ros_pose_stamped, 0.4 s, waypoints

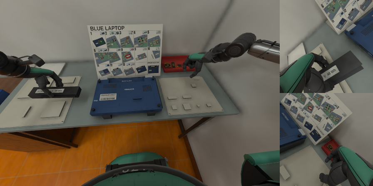R 506 -307 104, 1 0 -100, 94 33 1, 21, tips 14 22 124, 15 72 125, 7 44 74, -10 40 66, -22 39 59. L 455 352 87, -27 0 -96, -96 3 27, 45, tips 15 -17 125, 24 -76 126, 7 -77 125, -10 -42 56, -22 -42 51. Base. Head -6 46. Camera 137 -8 453, 59 -7 -80, -10 -100 1
right_pose: {position: {x: 0.5056, y: -0.3065, z: 0.1043}, orientation: {x: 0.578, y: 0.816, z: 0.004, w: 0.003}}
right_gripper: {position: 0.0212}
right_thumb: {thumb_x: 0.0145, thumb_y: 0.0215, thumb_z: 0.1243}
right_index: {index_x: 0.0151, index_y: 0.0719, index_z: 0.1251}
right_middle: {middle_x: 0.0066, middle_y: 0.0435, middle_z: 0.0739}
right_ring: {ring_x: -0.0098, ring_y: 0.0405, ring_z: 0.0658}
right_little: {little_x: -0.0217, little_y: 0.0392, little_z: 0.0590}
left_pose: {position: {x: 0.4551, y: 0.3516, z: 0.0867}, orientation: {x: 0.691, y: -0.710, z: -0.096, w: 0.096}}
left_gripper: {position: 0.0451}
left_thumb: {thumb_x: 0.0151, thumb_y: -0.0165, thumb_z: 0.1245}
left_index: {index_x: 0.0235, index_y: -0.0764, index_z: 0.1255}
left_middle: {middle_x: 0.0066, middle_y: -0.0768, middle_z: 0.1253}
left_ring: {ring_x: -0.0104, ring_y: -0.0423, ring_z: 0.0562}
left_little: {little_x: -0.0219, little_y: -0.0419, little_z: 0.0511}
base: {forward: 0.0000, left: 0.0000, turn_left: 0.000}
head: {pan: -0.100, tilt: 0.798}

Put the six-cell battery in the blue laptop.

right_pose: {position: {x: 0.5056, y: -0.3068, z: 0.1039}, orientation: {x: 0.578, y: 0.816, z: 0.005, w: 0.002}}
right_gripper: {position: 0.0215}
right_thumb: {thumb_x: 0.0147, thumb_y: 0.0223, thumb_z: 0.1239}
right_index: {index_x: 0.0150, index_y: 0.0719, index_z: 0.1259}
right_middle: {middle_x: 0.0057, middle_y: 0.0439, middle_z: 0.0746}
right_ring: {ring_x: -0.0099, ring_y: 0.0399, ring_z: 0.0653}
right_little: {little_x: -0.0214, little_y: 0.0392, little_z: 0.0586}
left_pose: {position: {x: 0.5061, y: 0.1956, z: 0.0875}, orientation: {x: 0.697, y: -0.704, z: -0.095, w: 0.100}}
left_gripper: {position: 0.0305}
left_thumb: {thumb_x: 0.0191, thumb_y: -0.0571, thumb_z: 0.1105}
left_index: {index_x: 0.0216, index_y: -0.0558, index_z: 0.1209}
left_middle: {middle_x: 0.0059, middle_y: -0.0561, middle_z: 0.1188}
left_ring: {ring_x: -0.0106, ring_y: -0.0425, ring_z: 0.0559}
left_little: {little_x: -0.0213, little_y: -0.0411, little_z: 0.0516}
base: {forward: 0.0001, left: 0.0001, turn_left: 0.000}
